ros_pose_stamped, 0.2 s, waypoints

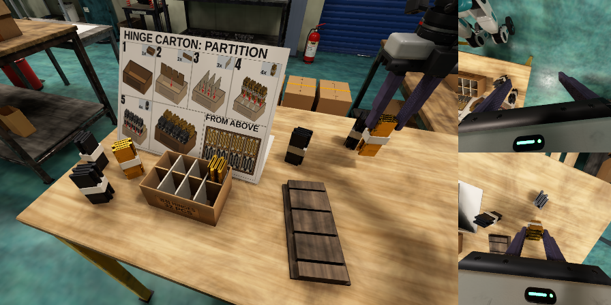R 498 -357 142, 0 0 -100, -18 -98 0, 44. L 377 461 256, 0 0 -100, 0 100 0, 128. Base. Head -3 45. Camera 152 -5 415, 71 -4 -71, -5 -100 0
right_pose: {position: {x: 0.4981, y: -0.3573, z: 0.1416}, orientation: {x: -0.996, y: 0.090, z: 0.001, w: 0.001}}
right_gripper: {position: 0.0438}
left_pose: {position: {x: 0.3768, y: 0.4610, z: 0.2559}, orientation: {x: 0.000, y: -1.000, z: 0.000, w: 0.000}}
left_gripper: {position: 0.1280}
base: {forward: 0.0000, left: 0.0000, turn_left: 0.000}
head: {pan: -0.053, tilt: 0.786}

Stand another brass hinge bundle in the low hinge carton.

right_pose: {position: {x: 0.4931, y: -0.3443, z: 0.2081}, orientation: {x: -0.996, y: 0.091, z: 0.000, w: -0.001}}
right_gripper: {position: 0.0339}
left_pose: {position: {x: 0.3764, y: 0.4619, z: 0.2556}, orientation: {x: 0.000, y: -1.000, z: 0.000, w: 0.000}}
head: {pan: -0.050, tilt: 0.786}
